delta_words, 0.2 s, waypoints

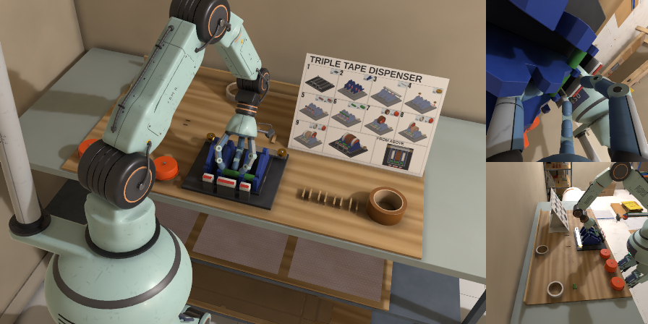R 5 946 969, -20 76 -62, -16 -64 -75, 48, tips 0 -32 146, 28 16 146, -28 16 146. Base. Camera 1035, 2 69 72, 100 -3 0

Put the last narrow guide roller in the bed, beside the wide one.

R up 6 away 2 open 1t500500500i500500500m500500500
